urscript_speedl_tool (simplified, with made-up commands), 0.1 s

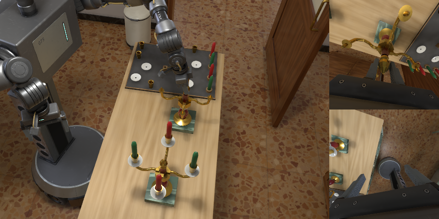R -363 960 629, 0 100 0, -94 0 -34, 110. L 139 1120 986, 27 96 -1, 4 0 100, 31. Base. Camera 2200, 3 79 61, 100 -4 0

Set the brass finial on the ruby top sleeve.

right: speedl(in_tool([0.000, 0.000, 0.000, 0.00, 0.00, 0.00]), a=5)
right: rq_move(0)
left: speedl(in_tool([0.000, 0.000, 0.000, 0.00, 0.00, 0.00]), a=5)
left: rq_move(213)
set_base([0.000, 0.000, 0.00])
